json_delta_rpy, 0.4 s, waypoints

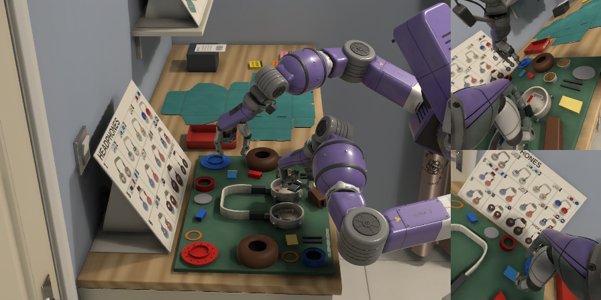R 667 -143 88, 0 0 -100, 100 6 0, 28, tips 15 17 124, 15 76 126, 6 44 74, -10 40 66. L 497 -18 52, 0 -1 -100, -88 48 0, 11, tips 18 -28 106, 18 -65 108, 6 -44 65, -10 -41 58. Base. Camera 537 1467 988, 8 -87 -48, -100 -8 -3

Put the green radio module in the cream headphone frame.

{"right": {"position": {"x": 0.0, "y": -0.2, "z": 0.5}, "rotation": {"roll": 0.1, "pitch": 0.1, "yaw": 0.0}, "thumb": {"thumb_x": 0.0, "thumb_y": -0.1, "thumb_z": 0.0}, "index": {"index_x": 0.5, "index_y": 0.2, "index_z": -0.8}, "middle": {"middle_x": -0.1, "middle_y": -0.7, "middle_z": 0.0}, "ring": {"ring_x": 0.8, "ring_y": 0.0, "ring_z": 0.1}}, "left": {"position": {"x": 9.4, "y": -16.8, "z": -0.3}, "rotation": {"roll": 0.4, "pitch": 0.1, "yaw": 12.0}, "grip": 0.00, "thumb": {"thumb_x": 0.3, "thumb_y": -1.8, "thumb_z": -1.2}, "index": {"index_x": 0.5, "index_y": 3.5, "index_z": -1.2}, "middle": {"middle_x": 0.0, "middle_y": 0.0, "middle_z": -0.1}, "ring": {"ring_x": 0.0, "ring_y": 0.0, "ring_z": -0.1}}, "base": {"forward": -0.1, "left": -0.2, "turn_left": 0.0}}
